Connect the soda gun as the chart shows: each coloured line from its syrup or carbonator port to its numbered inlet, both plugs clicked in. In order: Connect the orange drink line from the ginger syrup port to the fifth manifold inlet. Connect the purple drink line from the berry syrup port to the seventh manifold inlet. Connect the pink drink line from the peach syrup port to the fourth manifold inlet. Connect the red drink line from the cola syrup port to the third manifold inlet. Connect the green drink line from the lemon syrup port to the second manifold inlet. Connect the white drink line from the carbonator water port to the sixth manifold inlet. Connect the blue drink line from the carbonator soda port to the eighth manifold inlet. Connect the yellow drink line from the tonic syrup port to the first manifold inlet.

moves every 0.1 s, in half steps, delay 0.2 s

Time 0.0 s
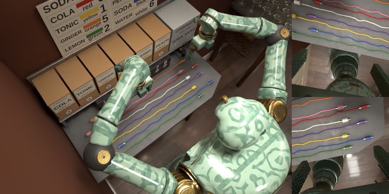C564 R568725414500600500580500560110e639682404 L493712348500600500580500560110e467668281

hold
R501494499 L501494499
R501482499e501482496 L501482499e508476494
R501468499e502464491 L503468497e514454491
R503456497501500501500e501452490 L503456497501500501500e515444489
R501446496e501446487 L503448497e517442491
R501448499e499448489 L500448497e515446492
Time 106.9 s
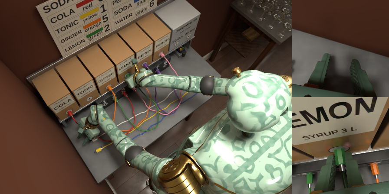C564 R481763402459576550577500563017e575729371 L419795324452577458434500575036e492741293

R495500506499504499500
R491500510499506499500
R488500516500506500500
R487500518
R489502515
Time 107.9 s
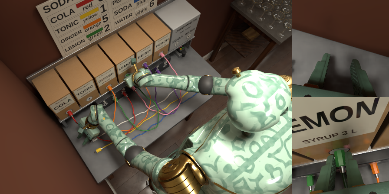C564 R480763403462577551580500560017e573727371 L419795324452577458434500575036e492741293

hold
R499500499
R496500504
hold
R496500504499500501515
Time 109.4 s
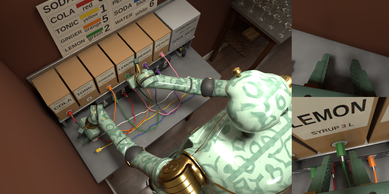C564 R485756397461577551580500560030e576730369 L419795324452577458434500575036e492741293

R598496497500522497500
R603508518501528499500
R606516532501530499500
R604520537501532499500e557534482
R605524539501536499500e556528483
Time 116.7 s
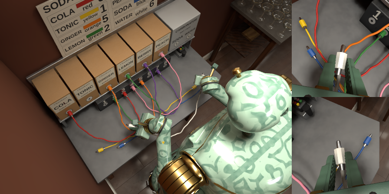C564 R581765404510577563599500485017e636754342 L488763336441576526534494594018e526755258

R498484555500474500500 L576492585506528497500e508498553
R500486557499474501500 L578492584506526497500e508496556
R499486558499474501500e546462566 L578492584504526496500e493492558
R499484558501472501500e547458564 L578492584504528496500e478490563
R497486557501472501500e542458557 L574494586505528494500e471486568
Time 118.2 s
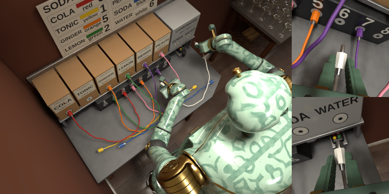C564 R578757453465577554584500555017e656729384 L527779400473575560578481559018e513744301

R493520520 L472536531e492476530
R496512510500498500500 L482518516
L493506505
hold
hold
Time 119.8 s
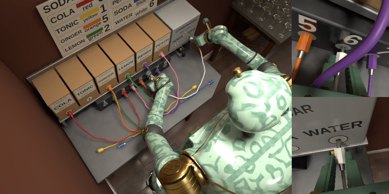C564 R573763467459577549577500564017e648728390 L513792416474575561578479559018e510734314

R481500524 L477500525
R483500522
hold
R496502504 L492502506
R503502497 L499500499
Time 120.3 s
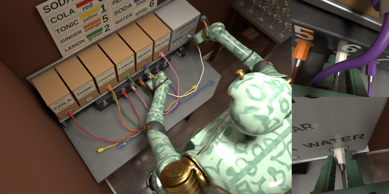C564 R571762470460578548577500564018e642727392 L511792419475575561578479559018e511731318

R503502497 L500502497
R501502496
R500502497
hold
hold
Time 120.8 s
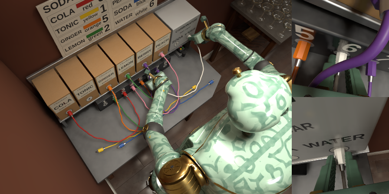C564 R571762470459577549577500564017e644728392 L511792418474574562578479559018e511733316

R499502499 L496502499
R499502501499498499515 L496502502497500500514
R499502501499498499512 L496504502497500500513
R499502501500500500500
hold
R501496499 L500496497
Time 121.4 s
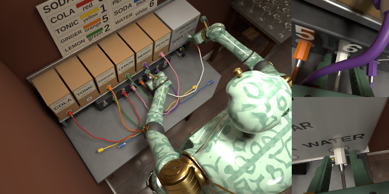C564 R571763470459577549577500564029e644727392 L511792419474574561578479559031e511732317

R505488494 L506484487
R508482488 L513468474e477520471
R514476478 L519450458
R523470469 L523440445
R531466463 L522434434500498500500
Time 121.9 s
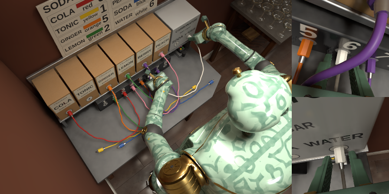C564 R572761469459577549577500564029e646727391 L512789416474575561578479559031e509735313

R532468459 L516434428499494501500
R533476454500506500500 L495438420496488504500e503528449
R532484450500512500504 L474444412493484507500e505526450
R530494449499518499500 L457452407491478510500e513528450
R526504451499522499497 L447462406491474510500e522526452
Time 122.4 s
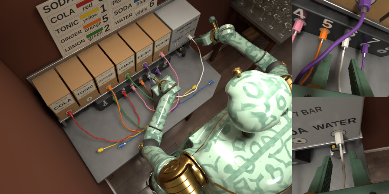C564 R579753459460576550578500563029e658723388 L516772398471575559576481562031e506744299

R522510455500524500500 L440464405488472511500e525522455
R518512459500524500500 L436468404488470511500e526520459
R516514461500524500500 L434474406489468509500e528518458
R515514462500526500500 L436482407490468508500e528516458
R514516464500526500500 L437492403492466506500e525516452
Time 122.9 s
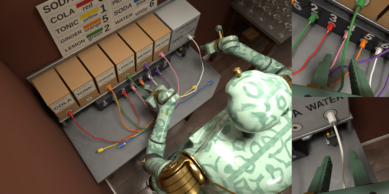C564 R586754446470577557589500546031e665725381 L502761374453576544562492578031e511750286

R512518465500524500505 L438500395493466505500e520514445
R512518465499524499500 L440506397496466502500e515510441
R511518467499524499497 L443512399499466501504e511508440
R511518467500524500500 L447516398499464501500e511504437
R513518468501524499500 L448518396499464501500e510502436
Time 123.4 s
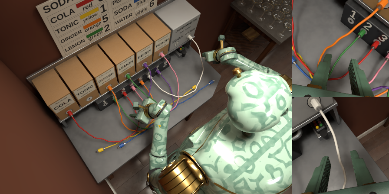C564 R590759437484577562597500525036e663732373 L485760348441577524537499593031e516754272

R511518467501524499500 L450518398499464501500e508498437
R511520467499524499500 L450524401499464501500e508496440
R511520470500524500500 L453530406499464501500e507494447
R511522470500526500504 L457538413500462500503e509494454
R511522470500526500500 L471554428500462500500e512494465
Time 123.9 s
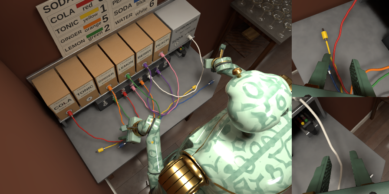C564 R593764428498577564600500503032e657741364 L471765321436576504506500600035e517754255

R513524471500524500497 L484572440500462500496e514496475
R513526471500524497500 L497588459499466501500e512498487
R513528471500524497500 L503596476500472500500e507500498
R512528475500524500500 L496584499500484500500e492500509
R512530478500524500500 L484562518500494500500e478502521
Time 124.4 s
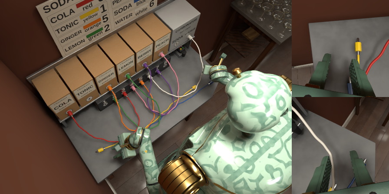C564 R596770420513577563598500479033e651748354 L464782304438576482472500596034e520753246

R510536480500524500500 L473526535e474504538
R510540482500524500500 L470494548e477506549
R511544485500524500500 L494484551e494506548
R509546490500524500500 L523490546
R510544492500520500500 L541498535
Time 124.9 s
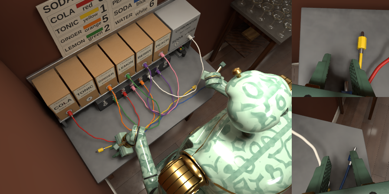C564 R599779414527577558591500458033e645751346 L459795309439576477464500593034e516754254

R510538492500518500500 L547502526
R507530493500514500500 L543506518
R504520496500508500500 L536508511
R503510497500504500500 L523506505
hold
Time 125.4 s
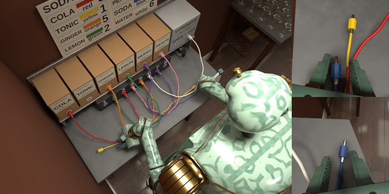C564 R601790412538577552581500442033e640753342 L469795318439576477464500593034e522755261

hold
L500498500
R500500500 L501498499500500500496
R504506504 L508498491e499500489
R509512511 L513500485
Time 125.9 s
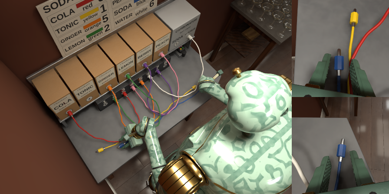C564 R602792411539577552580500440033e640753341 L472795319439576477465500593034e524755262

R511520515 L508506491499502499506
R512526516 L497514503499504499508
R511526512 L491516513
R506524508 L488512516501502499500
R504520504 L495514509
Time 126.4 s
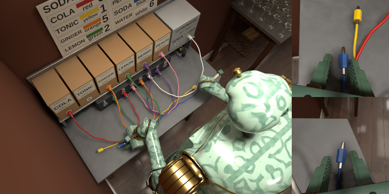C564 R604797415539576552580500440033e642752344 L473797318440576478466501594032e524755260

R504516504 L499518499
L500514497
R500502500
hold
R501500499499500501467 L503500500500500500468
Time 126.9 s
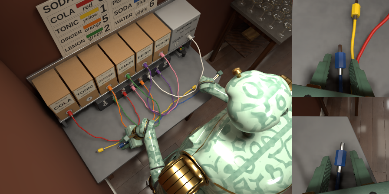C564 R605801416539576552580500440033e643752346 L472801319440577478467500594032e522755261

hold
R500500500 L500498500
hold
hold
hold
R499480499e504498501 L500488500
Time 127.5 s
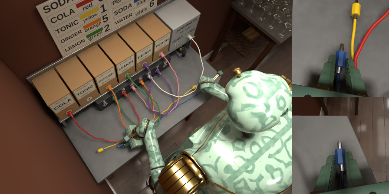C564 R605801416538577551580500440018e643752346 L472801319440577478467500594018e522755261

R498458493500498500500 L501476499
R510440474501490499500 L508462494500502500500
R522432455501482499500 L514454488499504501500e512500484
R519424455501476499500 L527454476499510501500
R503420467500470500500e552480488 L538458467500514500500
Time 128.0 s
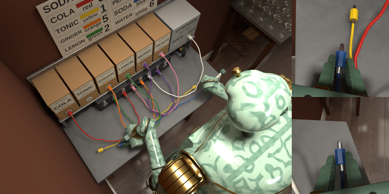C564 R606792412535577553583500445018e645751343 L473795319440577479468500595018e524755260

R477420493500466500500e525488514 L539458465500518500500
R457422515501466499500e493500531 L534452471499520501500
R446436524501466499500e482504541 L519444491499522501500
R443452518500464500500e488500543 L506438514500522500500
R444466514500464500500e495496544 L500440535500522500500
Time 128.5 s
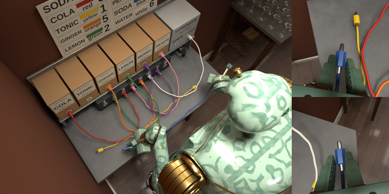C564 R601770408518577562596500471017e654748342 L482782311437577489483500599018e528753248

R445472513500464500500e497494545 L500446548500524500500
R444476508500464500500e498490547 L504456558499524501500
R442480507499464501500e498488547 L513464563500524500500
R441484506499464501500 L522472565500526500500
R441484506500462500500 L527478568500526500500
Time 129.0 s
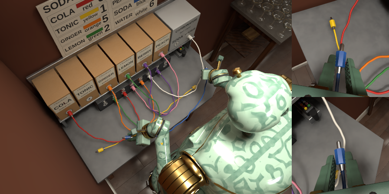C564 R586762412498577564600499505017e651747354 L483768323436577503505500600018e526754254

R441484506500464500500 L529484569500524500500
R442486507499464501500 L529486569501524499500e487500545
R444484506500464503500 L532488569501526499500e482498543
R445482504500464503500 L532488569501526499500e485496543
R444482506499462501500 L532488569500524500500e488494546
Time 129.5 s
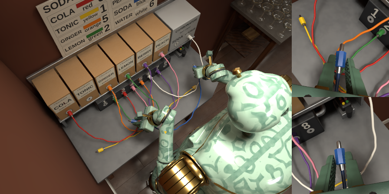C564 R570758414476577560593499537017e649744366 L490763341438577517528501596018e524755267

R444484506500464500500 L530488568500522500500e488494546
R445484504500466500500 L527488562501522499500
R448484501499466501500 L524490551501520499500
R458488502499472501500 L517492537501514499500
R469490502500482500500 L511492526500510500500
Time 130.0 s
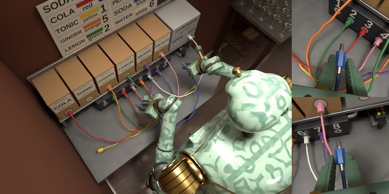C564 R555754415458577549575499566017e645740377 L498760359444577530548501588018e521753279

R484494499500490500500 L508496515
hold
hold
hold
R500500500
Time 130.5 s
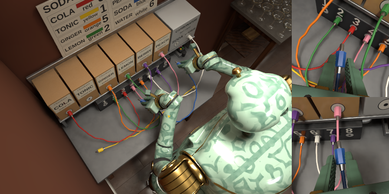C564 R550752416452577543567500574017e642738382 L501759364445577533553501585018e520752284

B500500499
B501499491
B501498476
B501496460
B502495446
B503494438
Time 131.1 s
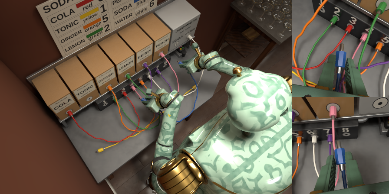C564 R554753417454577545569500572017e645738380 L503759367447577535556501583018e520752286

B503493432
B502494434
B502494439
B502495449
B502497463
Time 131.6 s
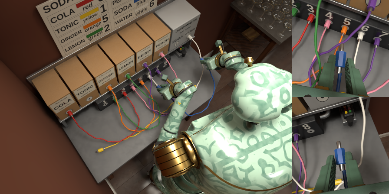C564 R585753423465577554584500554017e665738365 L524759385456577546573501568018e522752302

B501498481
L497500497501502499500
L499498499
hold
hold
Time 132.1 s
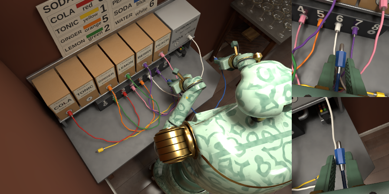C564 R600753422472577557590500544017e674738357 L536759392462577551581500559018e524752310

L504500501
L522498512503500497500
L542496525505500494500
L566494541509500490500e527486538
L582496553511500485500e518478557
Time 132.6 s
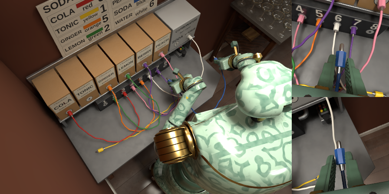C564 R600753422472577557590500544017e673738357 L538759393463577552581499559018e525752311

L582512561511498485500e510474560
L570532563511500485500e501476552
L533560559508500488500
L494582554507502493500
L470590554505502494500
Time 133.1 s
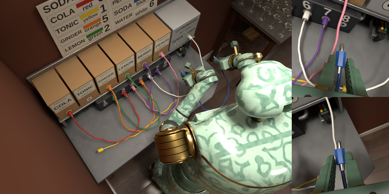C564 R600753422472577557590500544017e673737357 L557762408470576558579486560018e530746324

L459588552503502494500
L453580552
L450566549
L455550540501500499500
L466536529
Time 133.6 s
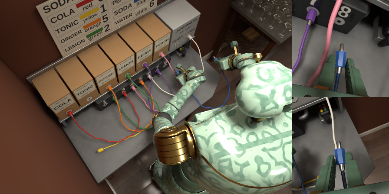C564 R600753422472577557590500544017e673738357 L550784422473575561578480559018e521743332

L481518515
hold
L497500500
L499500499
L497498500
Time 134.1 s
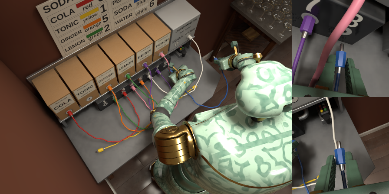C564 R600753422472577557590500545017e673738357 L543792429474575561578480559018e519740336

L493494505501506499500
L486492512501512499500
L482492516500510500500
L480494519500506500500
L483498519
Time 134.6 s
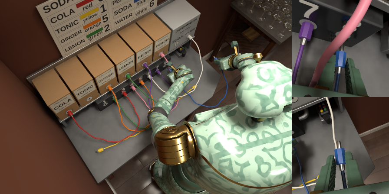C564 R600753422472577557590500545017e673738357 L541791431477574563581479555018e516739336

L484498518
L487498518
L484498521
L483498522e494482519
L481498524e494482519
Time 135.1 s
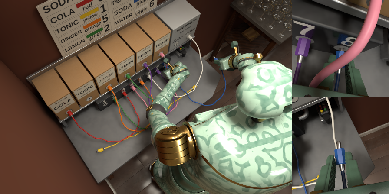C564 R600752422472577558590500544017e673738357 L538791435478575563582479553018e514737339

L483498522e498488514
L488498516
L493498507
L501498499
L503498497
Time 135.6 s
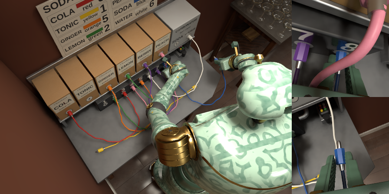C564 R600752422472577558590500544017e673738357 L537791437478575563582479554018e514735341

hold
hold
L499498501
L496500504499502499515
L497500506499502499512
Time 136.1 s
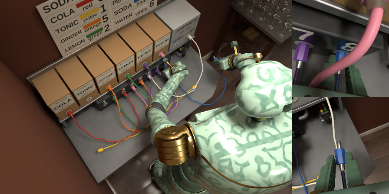C564 R600753422472577557590500545017e673737357 L536791437478574563582479554018e514736340

hold
hold
L499498499
L502484489
L506470476
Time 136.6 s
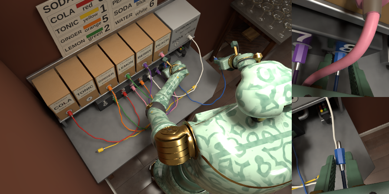C564 R600753422472577557590500544017e673738357 L536791437478574563582479553030e514735341

L511458461
R497498500 L517450451
R482498508500498500500 L520444442e491522468
R461500519500494500500 L521440435497498503500e497524465
R438502530500490500500 L511440429496498504500e505526462
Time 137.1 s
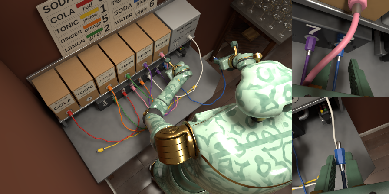C564 R599753423471577557589500545017e673738357 L540781428479575563582479553030e511740335

R418504537500488500500 L500444422493496507500e512528454
R409502541501488501500 L489450414492494512500e517528451
R407504543501488501500 L480456409491494516500
R413510543501488501500 L474460409489492515500
R416516542501488501500 L475464415489492515500
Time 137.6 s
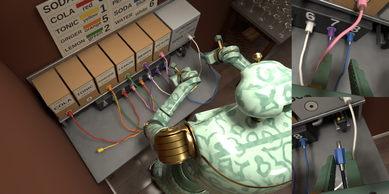C564 R580754432466577554585500553017e658738366 L540766408473576559582486555030e512747323

R427526542501492501500 L478472435491494513500
R438534541501494501500 L485482457493494510500
R454534533 L492490476495496506500
R469526523500498500500 L498496490497498503500
R484514512 L500498497e496498502
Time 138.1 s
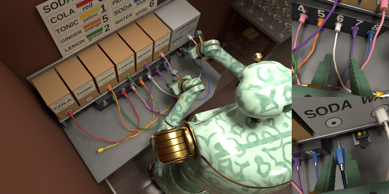C564 R560761444462577551580500560017e640735374 L535759391463577552580499559030e519752311

hold
hold
hold
hold
hold
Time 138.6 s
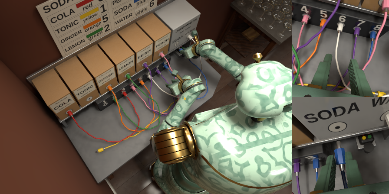C564 R557764446461577551580500560017e635733375 L535758390462577552580500560030e519752311

hold
R503500500 L501500499
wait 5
R492492512500496500500
R484486526501492501500
R480490531 L500498500
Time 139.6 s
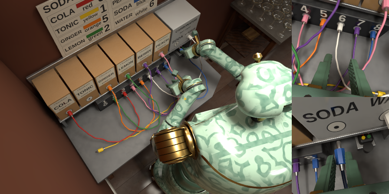C564 R557764446462577551580500560017e636733375 L535759390462577552580500560030e519752311

R480496525500498500500
R481498521
R484498521
R481498521
R480498522
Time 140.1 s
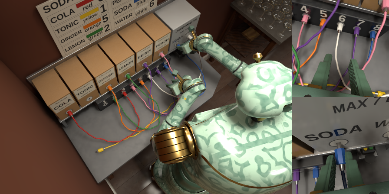C564 R553762453460577550578500563017e630729380 L535758390462577552580500560030e519752311

R483498519
R488498511
R496500499
R502500491
R502500489
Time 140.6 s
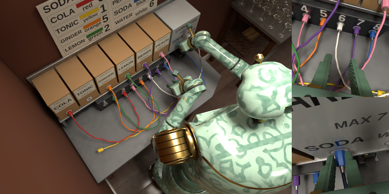C564 R551762456461578549578500563017e626726381 L535758390462576552580500560030e519752311

hold
hold
hold
R496500496
R492500500
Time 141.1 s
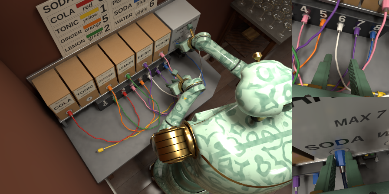C564 R551762456460576551578500562017e628727380 L535759391462577551580500560030e519752311

R490500502500498500500
R492500500500498500514
R493500502501498501513
hold
hold
